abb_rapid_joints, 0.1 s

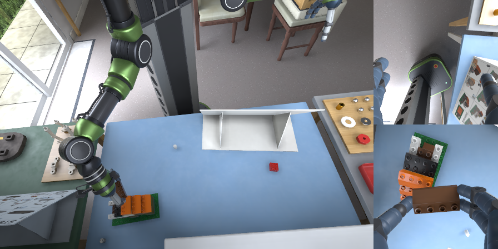R joints 60 -5 91 35 -65 117, 324 -526 173, 0 0 -100, -100 9 0, 59, tips 0 -38 145, 12 38 147, -12 38 147. L joints 54 -7 119 42 -107 105, 328 441 329, 0 0 -100, 82 -58 0, 126, tips 0 75 145, 12 -74 147, -12 -74 147. Torso joints 831. Base. Camera 634 -374 863, -46 24 -86, 60 79 -10
T_ROB_R: MoveAbsJ [59.9,-4.9,91.3,35.0,-65.2,116.5], vmax, fine, tool0;
T_ROB_R: g_MoveTo 58.5;
T_ROB_R: Set_thumb [0.0,-37.8,145.5];
T_ROB_R: Set_index [11.5,37.8,146.6];
T_ROB_R: Set_middle [-11.5,37.8,146.9];
T_ROB_L: MoveAbsJ [54.1,-7.0,119.5,42.2,-106.6,105.4], vmax, fine, tool0;
T_ROB_L: g_MoveTo 126.1;
T_ROB_L: Set_thumb [0.0,75.2,145.4];
T_ROB_L: Set_index [11.5,-74.1,146.5];
T_ROB_L: Set_middle [-11.5,-74.1,146.5];
Set_torso [831.0];
Set_base [0.0,0.0,0.0];

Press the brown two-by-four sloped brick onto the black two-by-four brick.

T_ROB_R: MoveAbsJ [58.7,-2.4,88.2,30.0,-56.9,129.0], vmax, fine, tool0;
T_ROB_R: g_MoveTo 44.0;
T_ROB_R: Set_thumb [0.0,-25.2,143.5];
T_ROB_R: Set_index [11.5,27.1,145.5];
T_ROB_R: Set_middle [-11.5,27.2,145.8];
